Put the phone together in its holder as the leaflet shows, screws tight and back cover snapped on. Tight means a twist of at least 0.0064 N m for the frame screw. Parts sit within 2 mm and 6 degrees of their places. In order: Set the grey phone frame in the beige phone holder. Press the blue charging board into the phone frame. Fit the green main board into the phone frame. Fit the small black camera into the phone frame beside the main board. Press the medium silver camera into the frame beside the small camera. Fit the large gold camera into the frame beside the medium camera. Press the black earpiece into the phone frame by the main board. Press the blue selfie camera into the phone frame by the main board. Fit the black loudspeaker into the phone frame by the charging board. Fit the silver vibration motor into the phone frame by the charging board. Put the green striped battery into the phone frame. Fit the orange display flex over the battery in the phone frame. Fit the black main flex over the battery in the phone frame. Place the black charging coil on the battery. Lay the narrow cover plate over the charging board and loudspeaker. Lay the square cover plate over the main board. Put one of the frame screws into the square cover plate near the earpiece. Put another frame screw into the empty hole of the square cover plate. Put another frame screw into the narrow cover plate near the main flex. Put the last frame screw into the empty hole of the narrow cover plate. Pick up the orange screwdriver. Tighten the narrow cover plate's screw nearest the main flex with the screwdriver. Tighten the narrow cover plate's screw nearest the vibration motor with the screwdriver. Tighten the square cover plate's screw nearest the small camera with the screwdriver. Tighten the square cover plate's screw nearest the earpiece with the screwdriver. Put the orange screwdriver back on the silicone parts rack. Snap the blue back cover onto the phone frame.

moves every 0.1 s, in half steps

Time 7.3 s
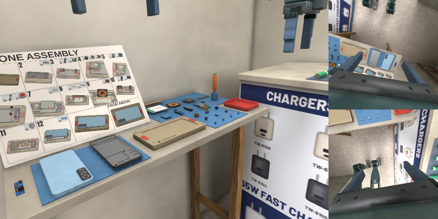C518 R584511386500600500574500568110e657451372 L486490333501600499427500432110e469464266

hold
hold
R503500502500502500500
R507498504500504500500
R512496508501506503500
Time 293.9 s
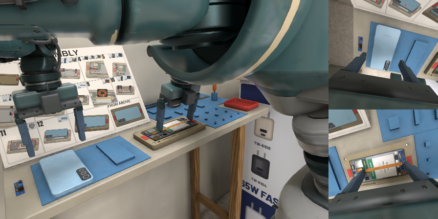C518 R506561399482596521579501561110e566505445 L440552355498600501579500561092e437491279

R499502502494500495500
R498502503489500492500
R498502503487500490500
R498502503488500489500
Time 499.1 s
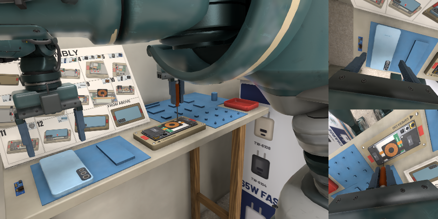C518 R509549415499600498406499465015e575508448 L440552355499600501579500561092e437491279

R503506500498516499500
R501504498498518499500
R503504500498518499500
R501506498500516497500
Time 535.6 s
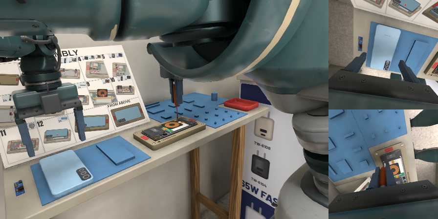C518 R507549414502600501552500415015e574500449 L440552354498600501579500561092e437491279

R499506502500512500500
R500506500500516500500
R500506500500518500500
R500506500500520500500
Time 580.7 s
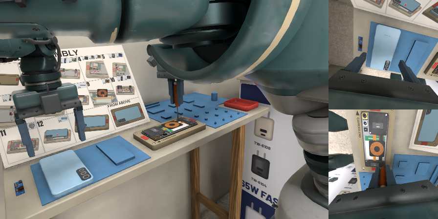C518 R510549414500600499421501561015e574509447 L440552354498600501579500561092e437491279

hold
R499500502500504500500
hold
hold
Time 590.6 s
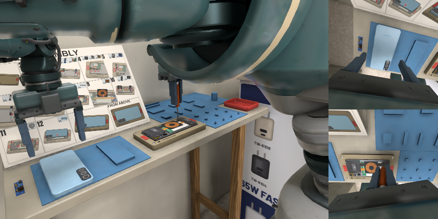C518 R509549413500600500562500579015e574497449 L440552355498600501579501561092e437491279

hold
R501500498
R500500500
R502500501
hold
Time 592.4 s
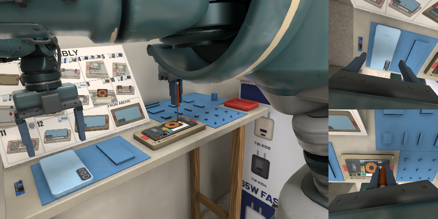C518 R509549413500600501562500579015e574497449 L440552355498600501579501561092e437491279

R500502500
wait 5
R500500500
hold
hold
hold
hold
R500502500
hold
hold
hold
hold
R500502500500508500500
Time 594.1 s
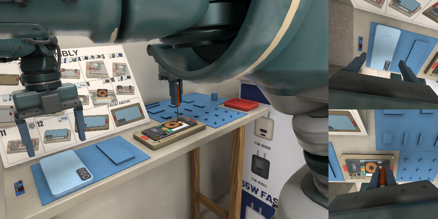C518 R509549413500600500562500579015e575497450 L440552355498600501579500561092e437491279

R500502500500522500500
R500504500500534500500
R500504500500538500500
R500502500500540500500
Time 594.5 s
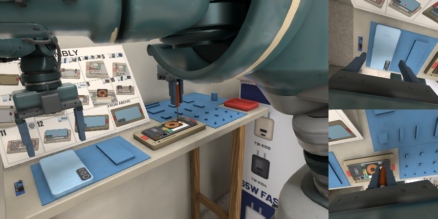C518 R508549413500600501577500564015e575497450 L440552354498600501579500561092e437491279

R500502500500540500500
R500504500500540500500
R500504500500540500500
R500502500500540500500
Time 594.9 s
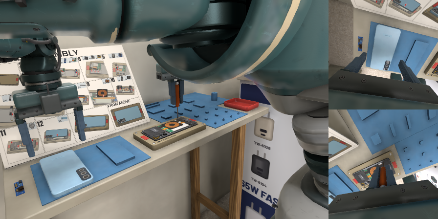C518 R508549413500600501590500543015e575498449 L440552354498600501579501561092e437491279

R502502501499540502500
R502504501499538502500
R500504500500538500500
R500502500500540500500
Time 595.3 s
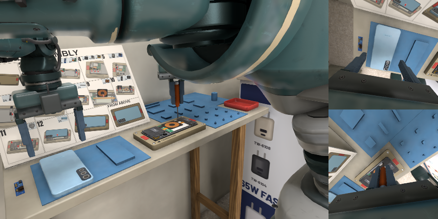C518 R508549413500600501599500512015e575498450 L440552354498600501579501561092e437491279

R500502500500540500500
R500504500500538500500
R500504500500538500500
R500502500500540500500
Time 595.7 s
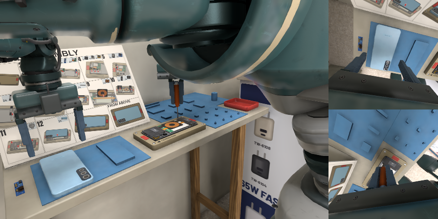C518 R508549413500600501599500484015e575499449 L440552354498600501579500561092e437491279

R500502500500540500500
R500502500500540500500
R500504500500538500500
R500504500500540500500
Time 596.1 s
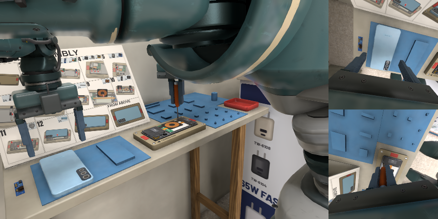C518 R508549414500600501590500456015e575500449 L440552354498600501579500561092e437491279

R500502500500540500500
R500502500500540500500
R500502500500538500500
R500504500500540500500
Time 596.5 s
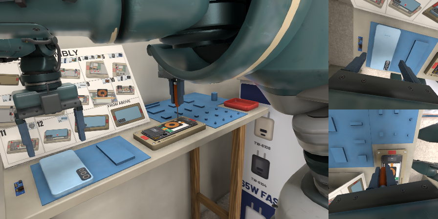C518 R508549414501600500576500435015e575500449 L440552355498600501579500561092e437491279

R500504500500540500500
R500502500502538501500
R500502500502538501500
R500502500500540500500
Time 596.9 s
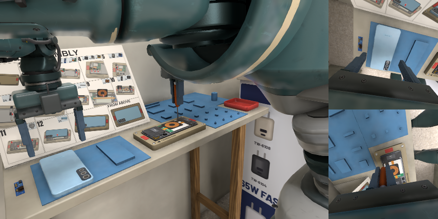C518 R508549414501600501552500414015e575501449 L440552354498600501579500561092e437491279

R498504499500540500500
R498504499500540500500
R498502499500538500500
R500502500499538502500
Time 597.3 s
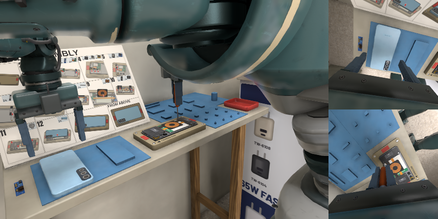C518 R508549415501600500525500403015e575502449 L440552355498600501579501561092e437491279

R500502500499540502500
R498504499500540500500
R500504500500538500500
R498502499502538501500
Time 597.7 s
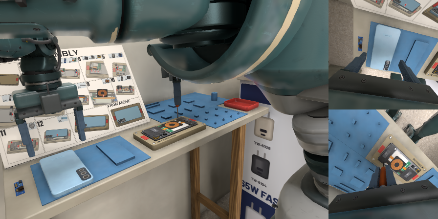C518 R508549415501600500497500400015e575503449 L440552354498600501579500561092e437491279

R498502499500540500500
R498502499500540500500
R497504500500538500500
R498504499502538501500
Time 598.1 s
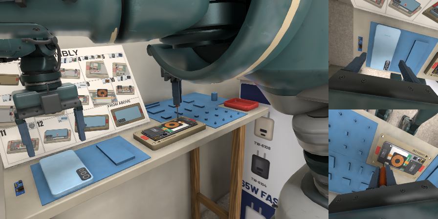C518 R508549415501600500469500405015e575503449 L440552354498600501579501561092e437491279

R500502500500540503500
R499502502499540502500
R498502499500538500500
R499502502500538500500
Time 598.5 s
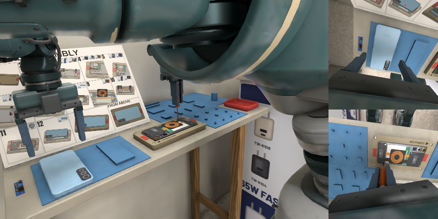C518 R509549415501600500443500418015e575504448 L440552354498600501579501561092e437491279

R499504502500538500500
R499502502500540500500
R500502500502540501500
R500504500502540501500
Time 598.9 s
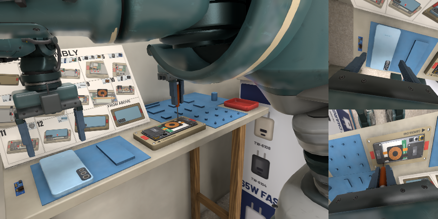C518 R509549415500600499422500438015e575505448 L440552354498600501579500561092e437491279

R499502502500538500500
R499502502500538500500
R499502502500540500500
R498504499503540500500
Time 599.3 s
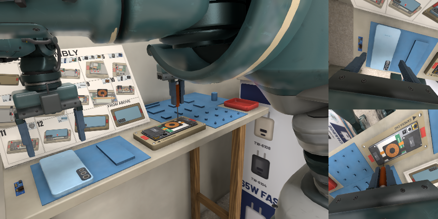C518 R509549415500600499409500459015e575506448 L440552354498600501579500561092e437491279

R497502500501538498500
R499502502500538500500
R499504502499538502500
R500502500502540501500
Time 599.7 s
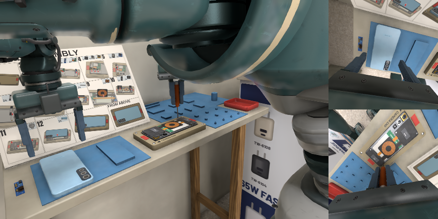C518 R509549415500600499401500490015e575507448 L440552354498600501579501561092e437491279

R500502500502540501500
R499502502500538500500
R499504502500538500500
R499502502500540500500
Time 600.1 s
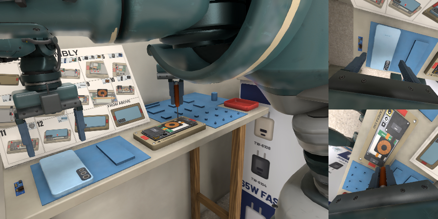C518 R510549414500600499402500519015e574508447 L440552354498600501579500561092e437491279

R499502502500538500500
R499502502500538500500
R497504500501538498500
R497504500501534498500
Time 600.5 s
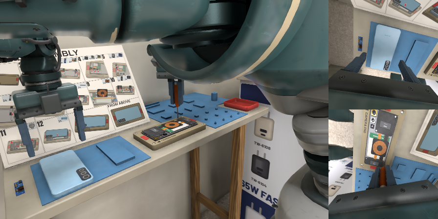C518 R510549414500600499411501546015e574509447 L440552354498600501579501561092e437491279

R499502502500524500500
R502502501500516503500
R500500500500496500500
hold
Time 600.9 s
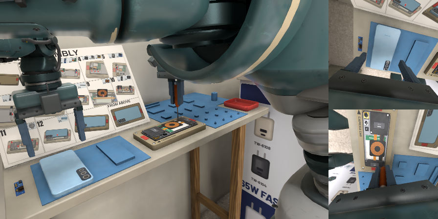C518 R510549414500600499417500556015e574510447 L440552355498600501579500561092e437491279

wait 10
R500502500
hold
R500504500
hold
R500502500
R500502500500502500500
R500502500500504500500
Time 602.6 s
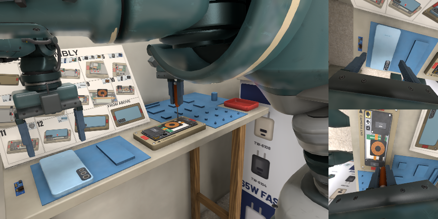C518 R510549414501600499415501553015e574510447 L440552355498600501579500561092e437491279

R500502500500506500500
R500502500500508500500
R500500500500500500500
R500500500500496500500
